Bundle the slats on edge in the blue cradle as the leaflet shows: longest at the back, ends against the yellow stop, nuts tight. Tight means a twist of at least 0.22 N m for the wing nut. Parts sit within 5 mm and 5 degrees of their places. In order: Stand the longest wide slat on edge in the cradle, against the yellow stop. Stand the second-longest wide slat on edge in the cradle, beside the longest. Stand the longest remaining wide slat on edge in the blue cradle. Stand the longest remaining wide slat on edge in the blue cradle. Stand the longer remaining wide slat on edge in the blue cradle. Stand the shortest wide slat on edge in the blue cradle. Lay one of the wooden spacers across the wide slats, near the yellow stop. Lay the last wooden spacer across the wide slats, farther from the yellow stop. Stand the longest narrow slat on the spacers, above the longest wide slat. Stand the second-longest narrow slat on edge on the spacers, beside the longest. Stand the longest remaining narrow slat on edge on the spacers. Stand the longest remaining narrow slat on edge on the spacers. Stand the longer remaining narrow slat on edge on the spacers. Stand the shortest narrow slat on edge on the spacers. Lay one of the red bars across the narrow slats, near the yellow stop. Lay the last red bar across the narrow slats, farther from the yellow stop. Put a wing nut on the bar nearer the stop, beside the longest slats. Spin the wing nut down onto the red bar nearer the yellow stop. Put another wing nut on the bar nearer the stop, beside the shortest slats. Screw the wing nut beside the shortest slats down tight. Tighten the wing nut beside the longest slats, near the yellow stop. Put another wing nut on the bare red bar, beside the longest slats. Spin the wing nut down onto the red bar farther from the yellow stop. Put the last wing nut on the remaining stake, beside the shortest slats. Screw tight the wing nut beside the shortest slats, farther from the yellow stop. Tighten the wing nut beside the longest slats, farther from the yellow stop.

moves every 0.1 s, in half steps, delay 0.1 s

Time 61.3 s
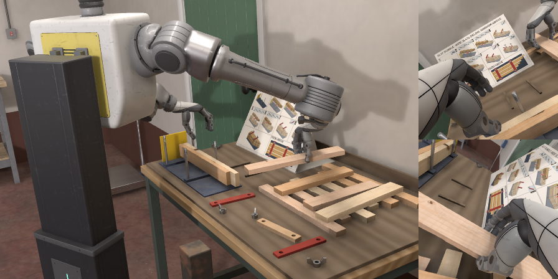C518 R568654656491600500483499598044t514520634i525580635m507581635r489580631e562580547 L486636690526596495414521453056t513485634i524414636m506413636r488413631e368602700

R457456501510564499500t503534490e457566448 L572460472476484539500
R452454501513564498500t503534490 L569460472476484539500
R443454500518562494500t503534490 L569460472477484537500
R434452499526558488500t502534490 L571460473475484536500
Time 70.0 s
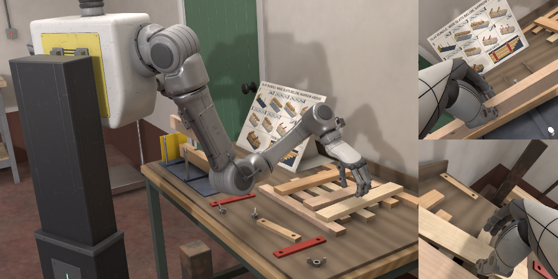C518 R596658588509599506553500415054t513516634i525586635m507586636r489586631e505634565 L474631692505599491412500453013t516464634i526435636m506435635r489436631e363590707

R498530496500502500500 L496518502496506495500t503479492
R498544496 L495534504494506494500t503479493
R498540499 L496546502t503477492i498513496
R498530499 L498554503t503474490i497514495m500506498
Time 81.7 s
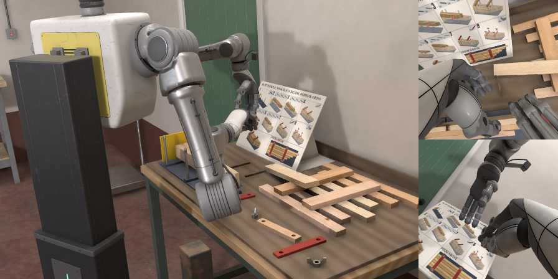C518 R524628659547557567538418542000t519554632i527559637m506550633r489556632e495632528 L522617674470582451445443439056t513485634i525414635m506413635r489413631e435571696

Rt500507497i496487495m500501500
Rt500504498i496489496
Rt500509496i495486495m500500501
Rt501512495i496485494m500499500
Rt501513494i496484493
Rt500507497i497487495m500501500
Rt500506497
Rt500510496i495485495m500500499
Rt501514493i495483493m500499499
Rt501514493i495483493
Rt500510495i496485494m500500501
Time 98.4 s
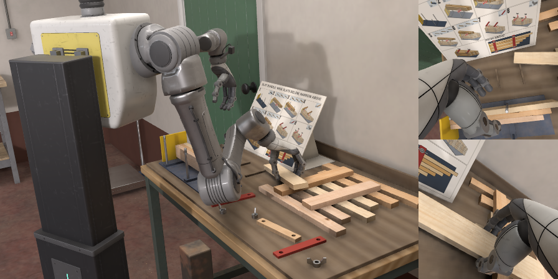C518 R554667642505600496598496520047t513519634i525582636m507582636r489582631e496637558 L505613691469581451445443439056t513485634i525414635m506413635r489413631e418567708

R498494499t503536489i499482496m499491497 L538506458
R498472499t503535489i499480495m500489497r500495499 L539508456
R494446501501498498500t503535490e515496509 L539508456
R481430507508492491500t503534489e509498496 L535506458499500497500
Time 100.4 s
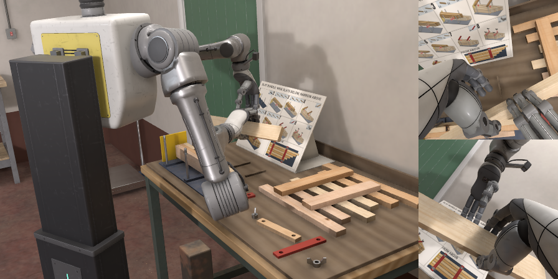C518 R524629659547557567539418543044t514521634i525581635m507582635r489582631e499631528 L523617674470582451445443439056t513485634i525414635m506413635r489413631e435568697

Rt503535489
Rt503535489 L493508496t501496500i500503500m500503500r500503500
Rt503535489 L484526488498502499500t501493500i500507500m500507500r500507500
Rt503535489 L479536485t502490500i500510500m500510500r500510500
R496496500t503535489 L479532485t502489500i500511500m500511500r500511500e487518502
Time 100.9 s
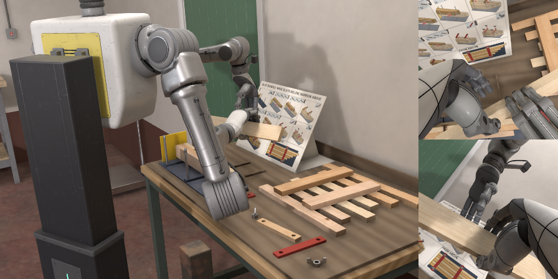C518 R524629659546557567539418543044t514521634i525581635m507582635r489582631e499631528 L521622672470581450444443440044t514479634i525420635m506420635r489419631e433572697

Rt502535489 L485522486t502490500i500511500m500511500r500511500
Rt502535489 Lt501491500i500511500m500511500r500511500
Rt502535489 Lt501492500i500510500m500510500r500511500
Rt502535489 Lt501492501i500504500m500505500r500505500
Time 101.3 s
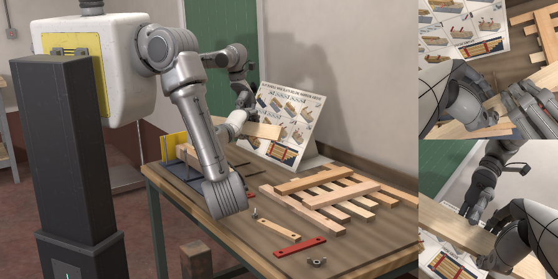C518 R524628659547557567539418543044t514521634i525581635m507582635r489582631e499631528 L519625670469581450444442440019t516468634i525433635m506433635r489433631e432573697

Rt502535489 Lt500498500i500504500m500504500r500504500
Rt502535489 L496498500t500497499i499503499m500502499r500504500
Rt502535489 Lt501485494i498511496m500506497r500506500
Rt502535489 Lt503472489i497516494m500508496r500505498
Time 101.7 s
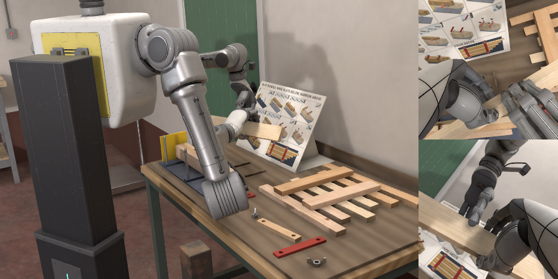C518 R524628659546557567539418543044t514521634i525581635m507582635r489582631e499631528 L519625670469581450444442440015t516466634i525436635m506436635r489437632e432573697

Rt502535489 Lt503469486i498517493m500509496r500506498
Rt502535489 Lt503469486i498517493m499510496r500507497
Rt502535489 Lt503469487i498518493r500506498
Rt502535489 Lt503469487
Rt502535489 Lt503469487
Rt502535489 Lt503469487i497517493
Rt502535489 Lt503471488i497516494m500508497
Rt502535489 Lt502472489i497515494
Rt502535489 Lt502472489
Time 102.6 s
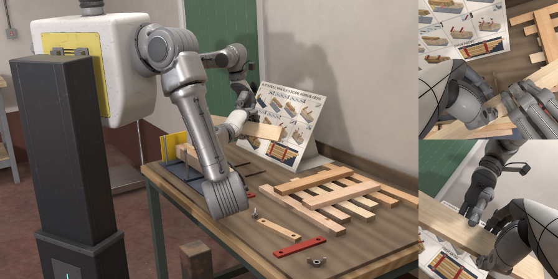C518 R524628659546558567539418543044t514521634i525581635m507582635r489582631e499631528 L519625670470581450444443440013t516465634i524437635m506437635r489437632e432573697

Rt502535489 L496496500t502473490
Rt502535489 Lt502474490i499514494m500507497r500505498
Rt502535489 Lt502474490
Rt502535489 L496498500t502475490i499514495
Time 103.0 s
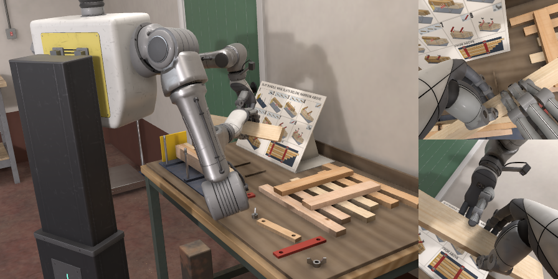C518 R524628659546557568539418543044t514521634i525581635m507582635r489582631e499631528 L519625670470581450444443440013t516465634i525437635m506437635r488437632e431573697

Rt502535489 Lt502474490
Rt501527493i498485497m500492498r500496499 Lt502474490
R497498498t500509498i499495499m500497499r500499500 Lt502474490
Rt500499500i500501500m500501500r500501500 Lt501475490
R497496498 Lt501475491
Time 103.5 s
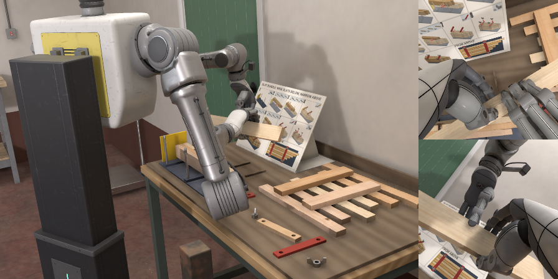C518 R523628659546557567539418543046t514520634i525582635m507583635r489583631e499631528 L519625670470581450444443440013t516465634i525437635m506437635r488437632e431573697

R495496497i500501500m500501500r500501500 Lt501476491i497513495
Rt500501500i500501500m500501500r500501500 Lt501476491
R494494494t500498500i500503500m500503500r500503500 Lt501476491i498513495m500506497
R489484479t499495500i500505500m500504500r500505500 Lt501476491
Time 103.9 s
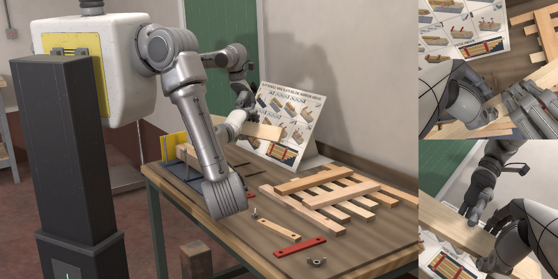C518 R523628658546557567539418543050t513518634i525584635m507584635r489584631e499631527 L519625670470581450444442440013t516465634i524436635m506437635r488438632e431573697

R493474462498498499500i500504500r500503500 L494496501t501474490i499514494m500507497
R520474456488488500500t500498500i500501500m500501500r500501500 L479490515t501474490
R556480459478476501500t500501500i500498500m500499500r500499500e602438446 L460484530t501474490
R588490465469466504500e664392444 L444486541502504497500t501473489i497514494
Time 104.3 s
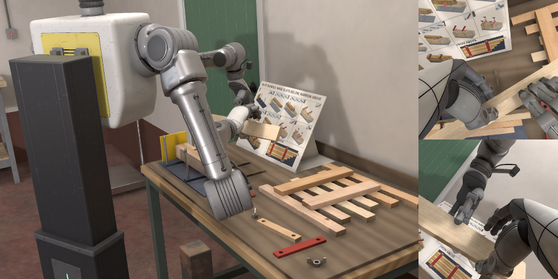C518 R528624650540563566535422552056t513515634i525587635m507587635r489587631e508624517 L515623673470582451444443440013t516465634i525437635m507437635r488437632e428573700

R609494469462458505500e693342450 L431492542506508490500t501472489i497515494
R614502472459456505500e684310466 L410504543515514479500t501472488
R607512475456456506500e656304491 L387514538523520470500t501471488i498518493m499508497r500505498
R597524480456456506500e626320521 L368522538529524464500t501470488
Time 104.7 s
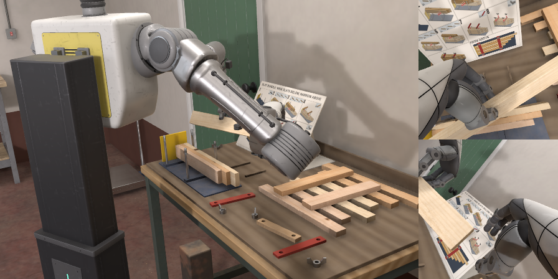C518 R550627644518582555516443580054t513516634i525586635m507586635r489586631e544588510 L499624682478590463431459440013t516465633i525436635m506437635r488438631e405577710

R588536487457454504500e604340553 L364524538530526462500t501470487
R581550491459456505500 L376524533527526465500t501470488
R578560496459458505500 L392524530525524468500t501473489i498516494m500507497
R577566498459458505500e558434619 L420518523518518476500t501474490i498515494r501505498
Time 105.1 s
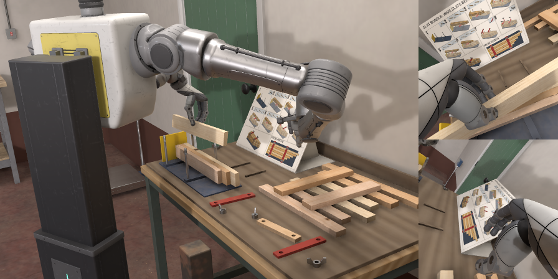C518 R566638642501595532489469594054t513516634i525586635m507586635r489586631e562561525 L474629691498599485415491449013t516465634i525437635m506437635r488438631e368583712

R575568497458456507500e542472625 L444512515512512484500t500475490
R568570497456458506500 L471506505t500475491i497513495
R558564501460462504500 Lt500476491m500506497r500504498
R537554502473472502500 Lt500476491
